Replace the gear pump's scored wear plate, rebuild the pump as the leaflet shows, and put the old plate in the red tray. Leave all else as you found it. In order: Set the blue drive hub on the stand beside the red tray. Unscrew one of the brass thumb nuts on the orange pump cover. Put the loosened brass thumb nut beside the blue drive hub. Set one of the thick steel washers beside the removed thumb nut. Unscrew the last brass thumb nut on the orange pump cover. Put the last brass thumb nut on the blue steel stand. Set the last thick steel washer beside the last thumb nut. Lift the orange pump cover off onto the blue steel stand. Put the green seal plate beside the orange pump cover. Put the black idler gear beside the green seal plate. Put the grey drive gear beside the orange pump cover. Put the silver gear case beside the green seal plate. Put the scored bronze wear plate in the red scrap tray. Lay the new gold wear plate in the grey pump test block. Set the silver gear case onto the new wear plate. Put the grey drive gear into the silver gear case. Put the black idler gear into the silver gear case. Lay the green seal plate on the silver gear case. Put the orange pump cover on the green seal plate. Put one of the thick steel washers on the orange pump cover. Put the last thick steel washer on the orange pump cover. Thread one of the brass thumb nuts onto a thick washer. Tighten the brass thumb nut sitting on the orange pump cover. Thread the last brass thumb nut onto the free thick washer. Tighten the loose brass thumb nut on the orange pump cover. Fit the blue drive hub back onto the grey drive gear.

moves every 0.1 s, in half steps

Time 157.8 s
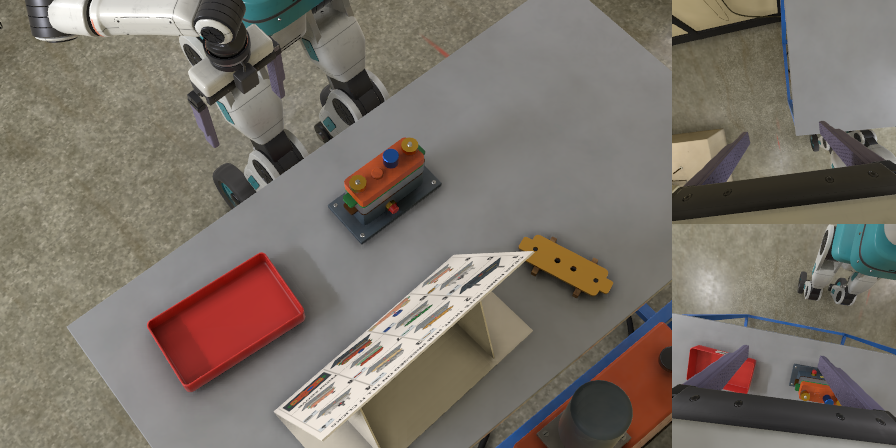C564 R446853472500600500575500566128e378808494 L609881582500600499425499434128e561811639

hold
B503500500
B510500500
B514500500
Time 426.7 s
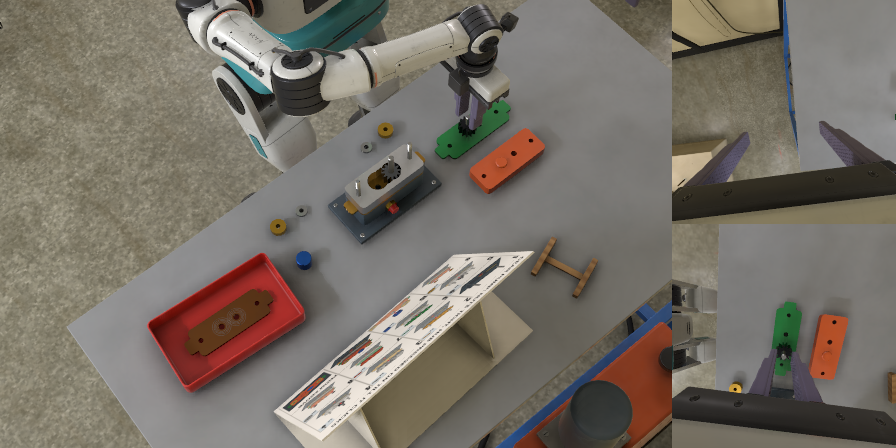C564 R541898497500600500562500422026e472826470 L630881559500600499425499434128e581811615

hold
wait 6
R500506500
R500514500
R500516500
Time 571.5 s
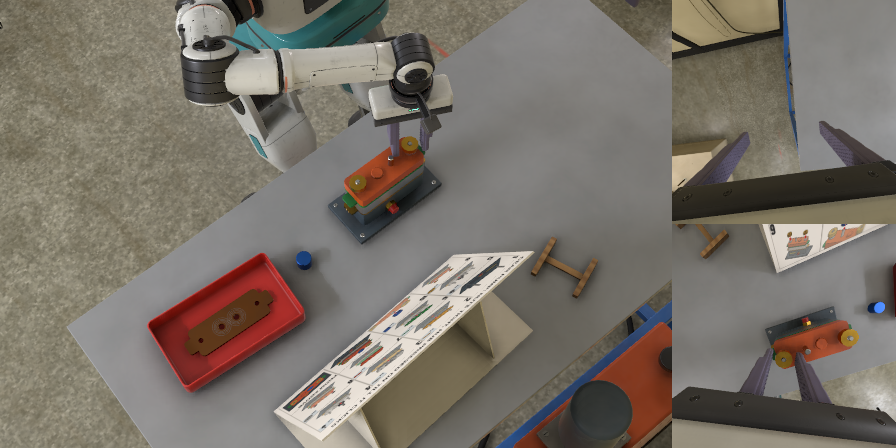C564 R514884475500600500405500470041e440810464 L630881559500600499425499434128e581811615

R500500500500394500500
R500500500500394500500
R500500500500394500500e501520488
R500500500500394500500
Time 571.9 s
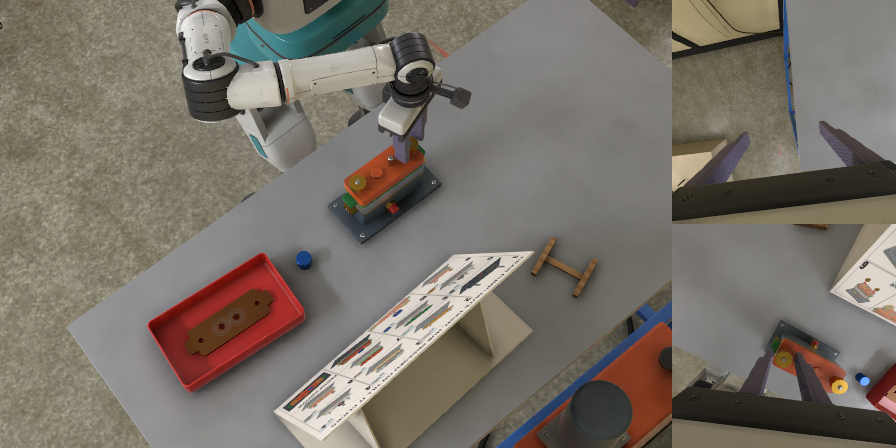C564 R513884474500600500457500410041e440815461 L630881559500600499425499434128e581811615

R500500500500394500500
R500500500502394501500
R500500500500394500500e503516492
R500500500500394500500
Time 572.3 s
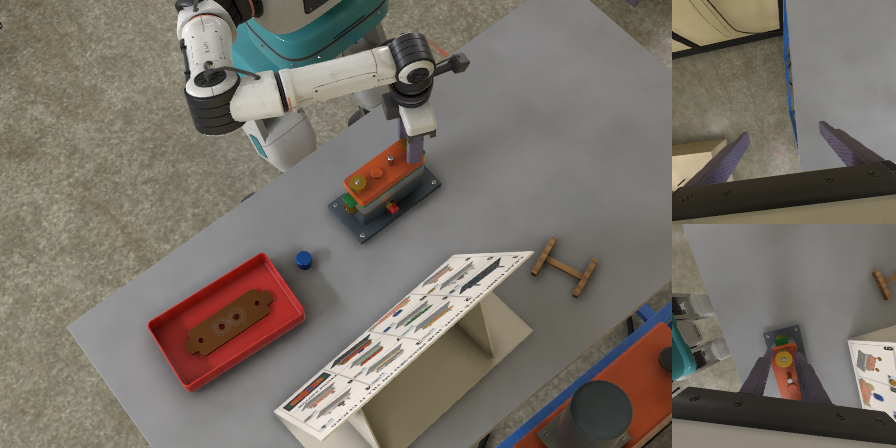C564 R513884474500600500537500407041e440820458 L630881559500600499425499434128e581811615

R500500500500392500500
R500500500500392500500
R500500500500394500500e502516494
R499500502500394500500
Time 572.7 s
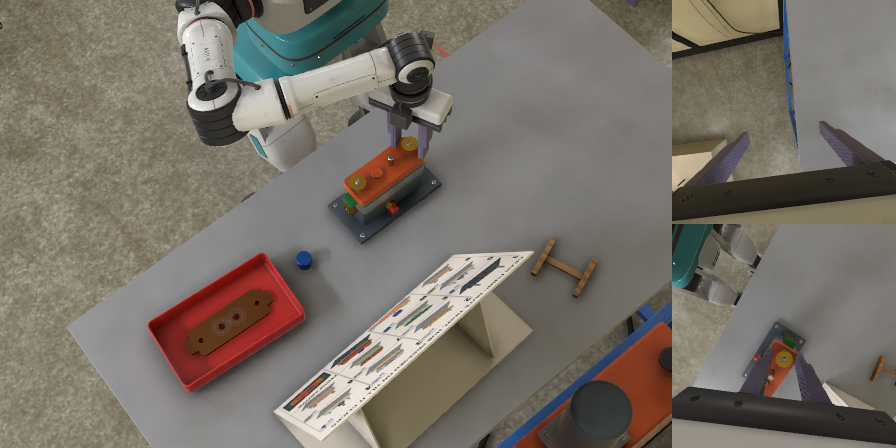C564 R513884474500600500593499464041e441825456 L630881559500600499425499434128e581811615

R500500500500394500500
R498502499499394502500e506514494
R500500500499394502500
R500498500500394500500
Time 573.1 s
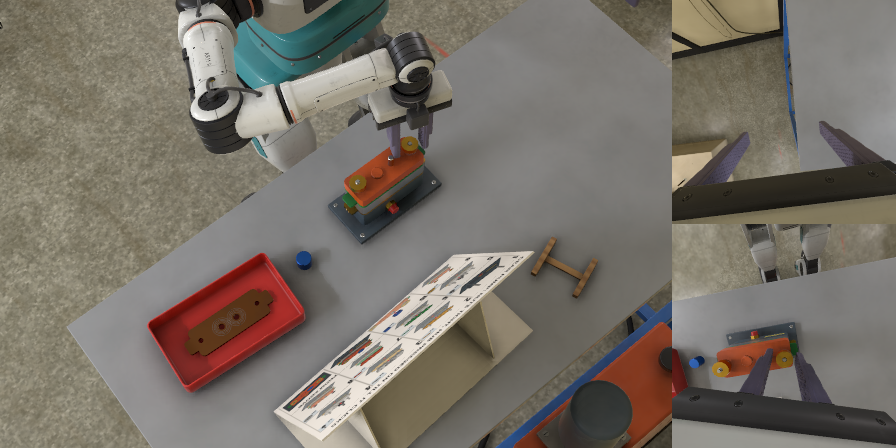C564 R514884474500600500590500544041e442828455 L630881559500600499425499434128e581811615

R500500500500394500500
R501500498500396500500e504512498
R500500500500412500500
R500500500500430500500
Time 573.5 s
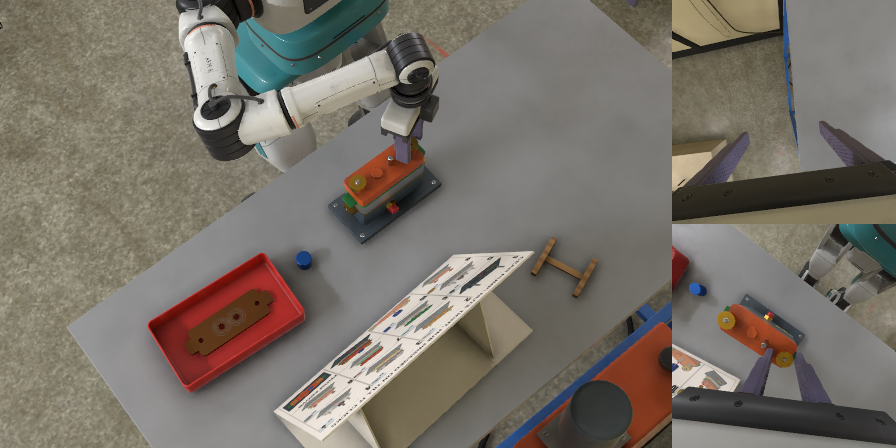C564 R514884474501600500535499594041e443832454 L630881559499600499425499434128e581811615

R500500500499452502500
R500502500499474502500
R500500500500488500500
hold
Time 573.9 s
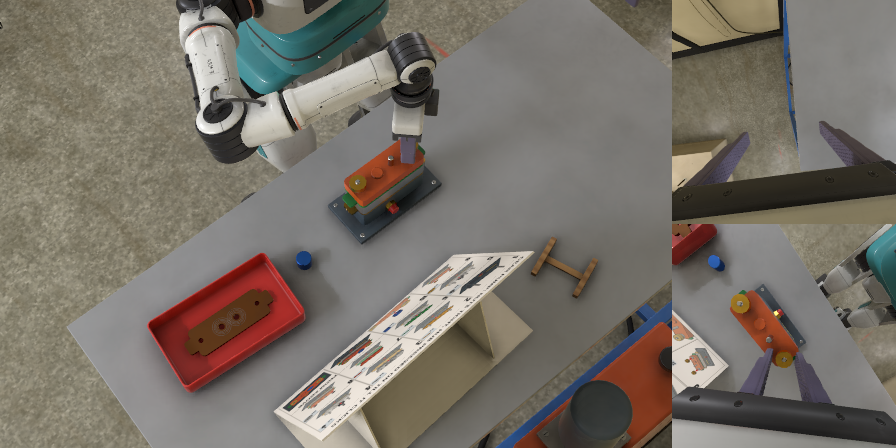C564 R514884474500600500511500599041e443833454 L630881559500600499425499434128e581811615

hold
hold
R500500500500500500460
hold
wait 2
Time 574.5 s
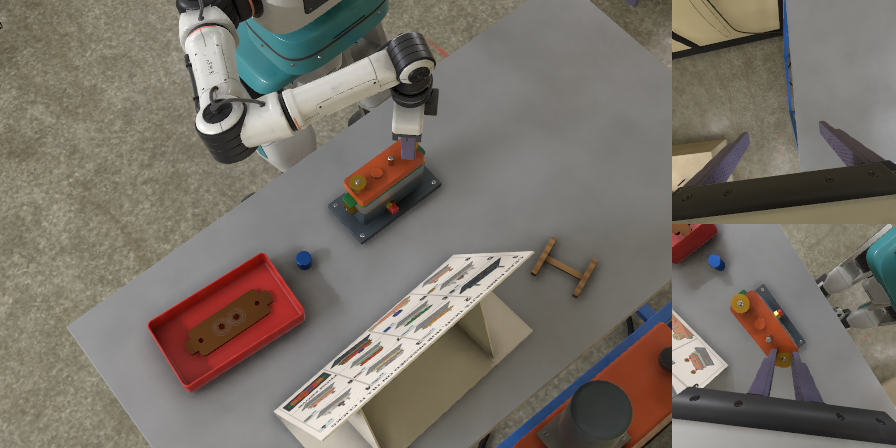C564 R514884474500600500510500599027e443833454 L630881559500600499425499434128e581811615

hold
hold
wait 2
R500500500500524500500
R501500498500548500500
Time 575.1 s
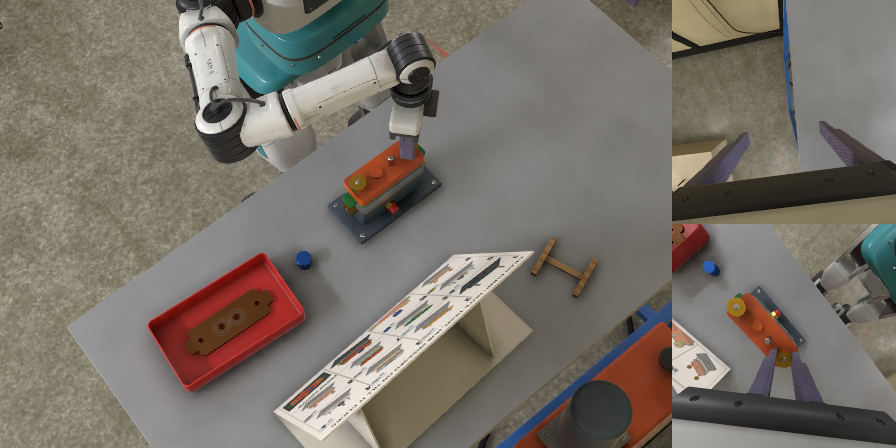C564 R514884474500600501523499597027e443833454 L630881559500600499425499434128e581811615

R501502498500572500500e495484504
R501502498500590500500
R501502498500598500500
R501502498500600500500
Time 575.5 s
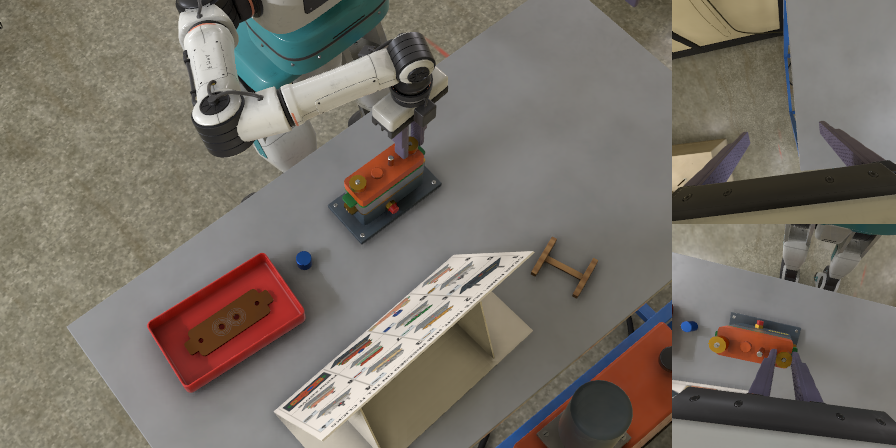C564 R514884474500600500579499561027e442830454 L630881559500600499425499434128e581811615

R501502498500600500500
R499502497500600500500e496480507
R499502497500600500500
R499502497500600500500
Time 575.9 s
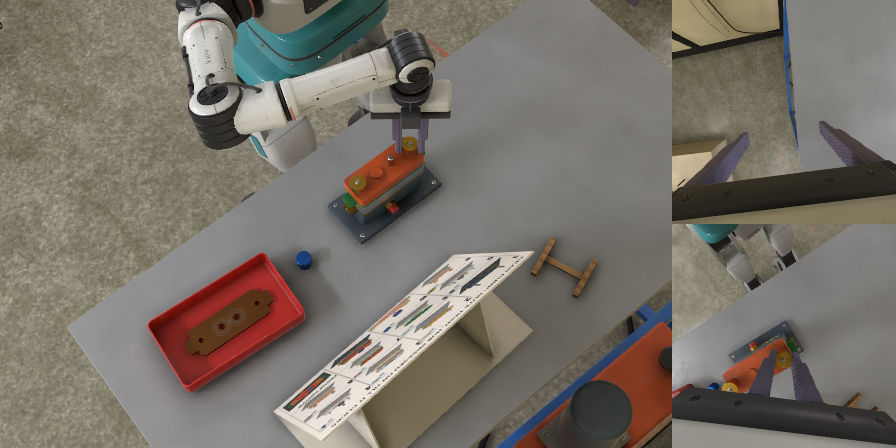C564 R514884474501600500599499489027e441826456 L630881559500600499425499434128e581811615

R499502497500602500500
R499502497500602500500e497480508
R499502497500600500500
R499502497500600500500
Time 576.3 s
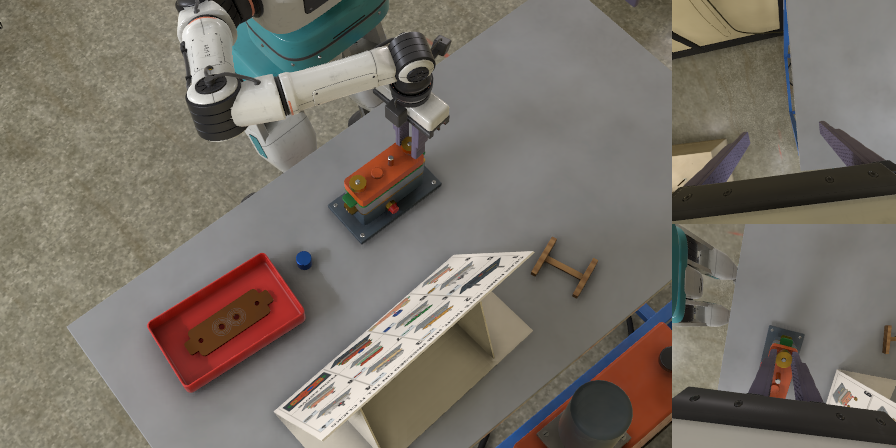C564 R514884474500600500564500423027e441822457 L630881559500600499425499434128e581811615

R498502499500600500500
R498502499500600500500e498478511
R498502499500600500500
R498502499500600500500
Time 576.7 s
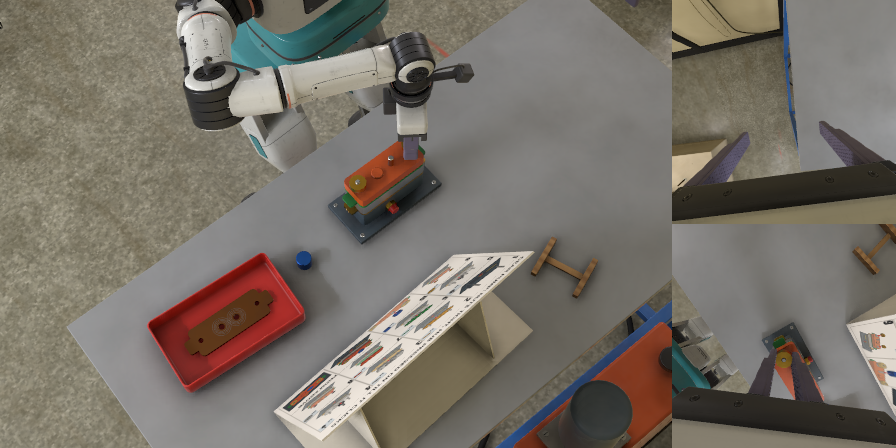C564 R514884474500600500492500400027e440818459 L630881559500600499425499434128e581811615

R498502499500600500500
R497502501500600500500e498476513
R499502502500598500500
R499504502500598500500
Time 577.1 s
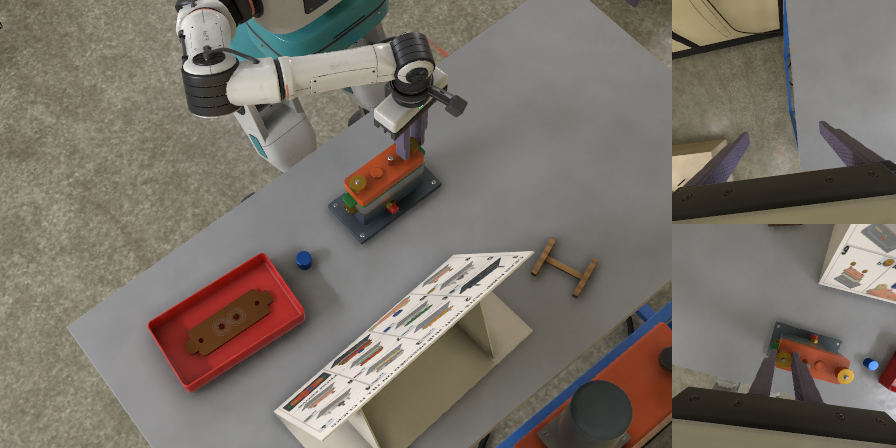C564 R514884474500600500425500433027e440814462 L630881559500600499425499434128e581811615

R499504502500600500500e500476514
R499504502500600500500
R499504502500600500500
R501504503500600500500e501474520
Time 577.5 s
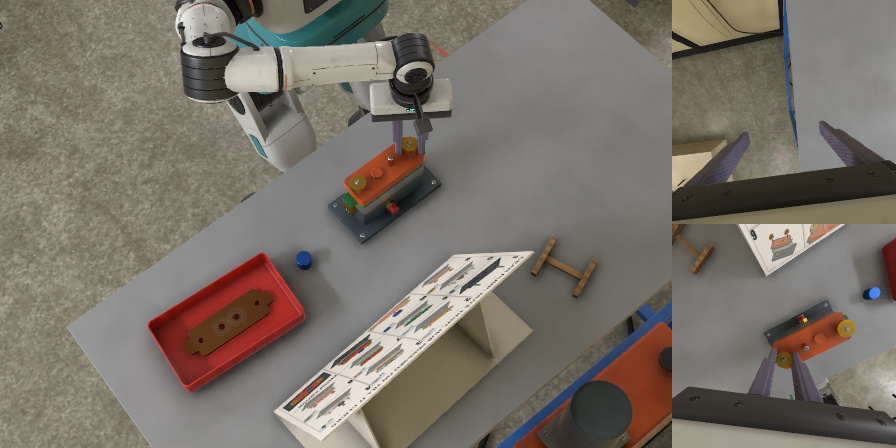C564 R514884474500600500400500505027e440809465 L630881559500600499425499434128e581811615

R501504503500598500500
R501504503500596500500
R501504503500584500500
R501504503500568500500
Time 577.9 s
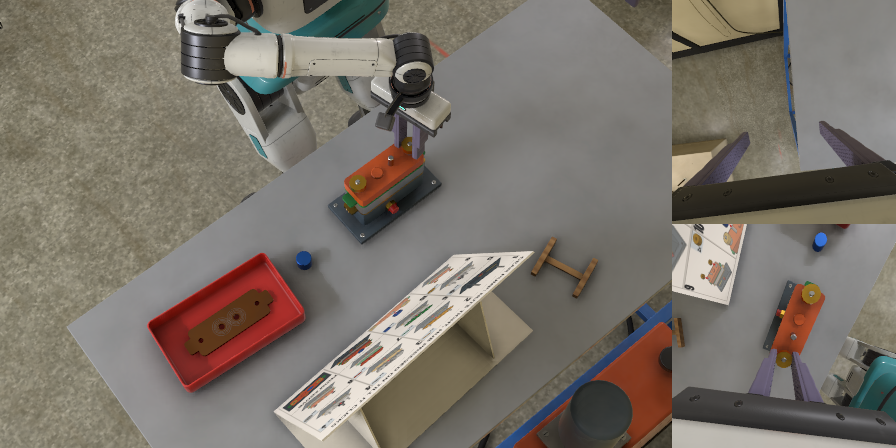C564 R514884474500600500425500566027e440803469 L630881559500600499425499434128e581811615

R501504503500544500500
R501504503500524500500
R502504501500510500500
hold
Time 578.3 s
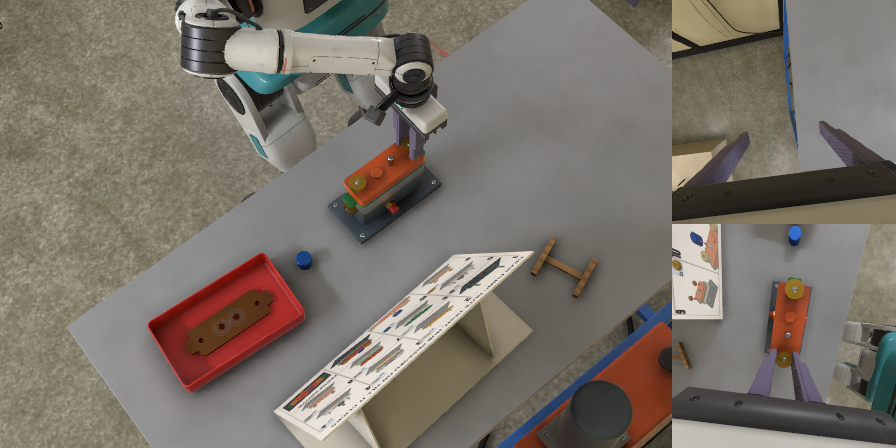C564 R514884474500600500438500578027e441802471 L630881559500600499425499434128e581811615

hold
R502504501500498500515
R502504501500498500514
hold
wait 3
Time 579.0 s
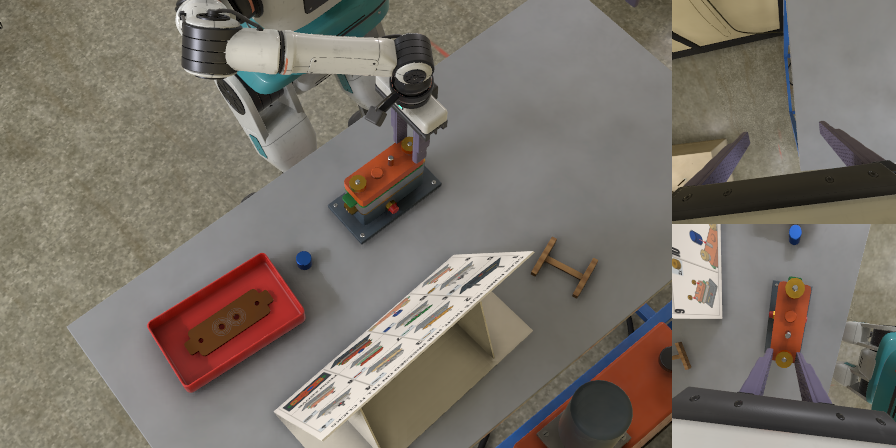C564 R514885474500600500437500578041e441802471 L630881559500600499425499434128e581811615

hold
hold
R500500500500472500500
R500500500500442500500e495512489
R500500500501418498500
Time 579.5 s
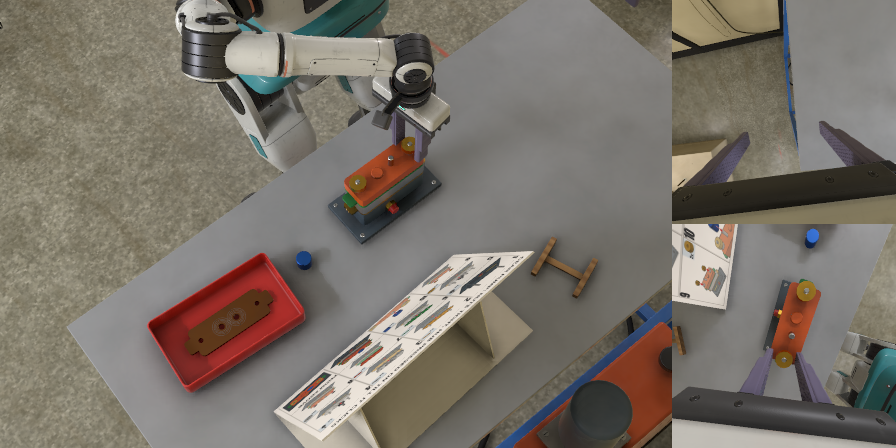C564 R514885474500600500422500562041e440803469 L630881559500600499425499434128e581811615

R500500500500402500500
R500500500500396500500
R500500500500394500500
R498500499500394500500e498522484
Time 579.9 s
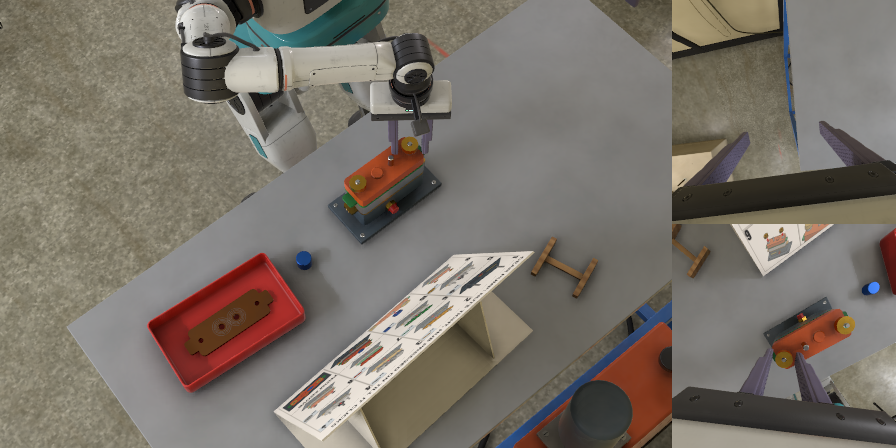C564 R514885475500600500401500489041e440810464 L630881559500600499425499434128e581811615

R500502500500394500500
R500500500500394500500
R501500498500394500500
R500500500500394500500e502520487
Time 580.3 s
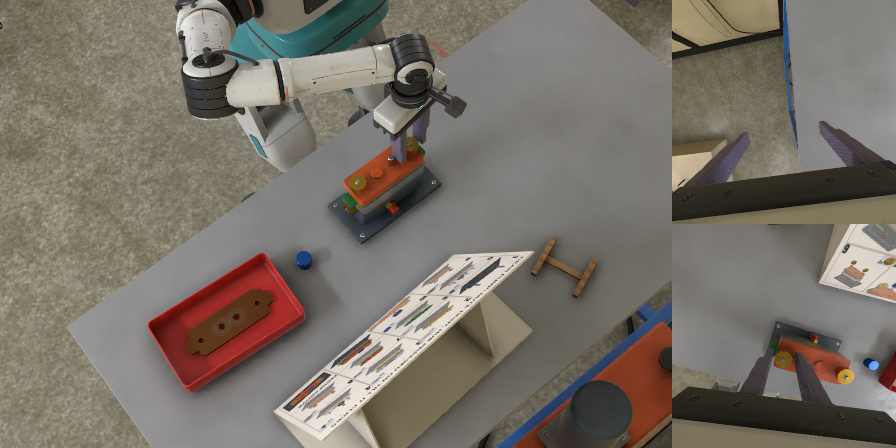C564 R514885474500600500440500420041e440815461 L630881559500600499425499434128e581811615

R500500500500394500500
R500500500500394500500
R500500500500394500500
R500500500500394500500e503516492
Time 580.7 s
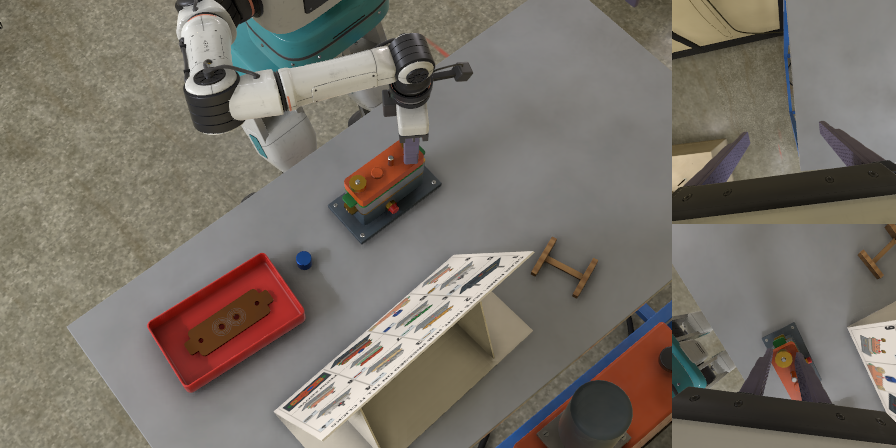C564 R513885474500600500517500402041e440820458 L630881559500600499425499434128e581811615

R500500500500394500500
R499500502500394500500
R500500500500394500500
R500500500500394500500e505514496
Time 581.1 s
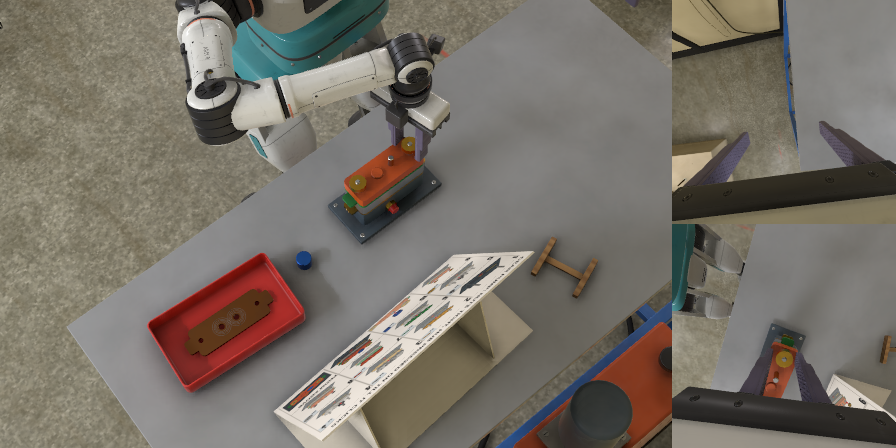C564 R513885474501600500584499445041e441824456 L630881559500600499425499434128e581811615

R500500500499394502500
R500500500500394500500
R500500500500394500500
R500500500500394500500e505512496
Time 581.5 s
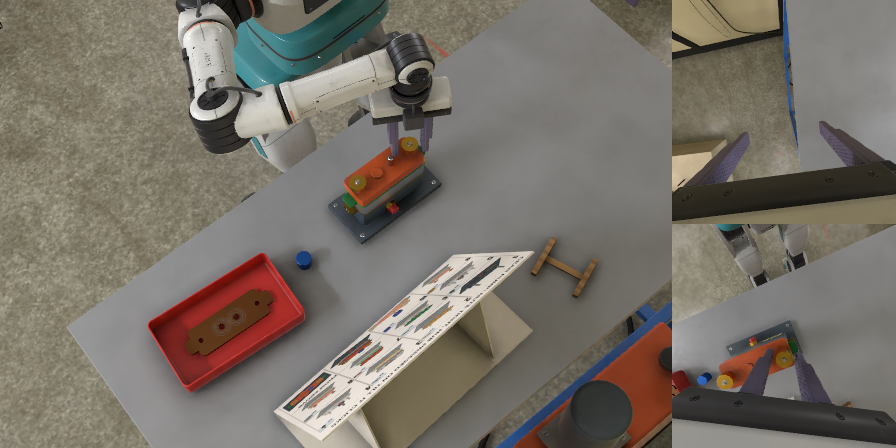C564 R514885474501600500597499524041e442828455 L630881559500600499425499434128e581811615

R500500500499392502500
R500498500499392502500
R500500500500398500500
R500500500500412500500
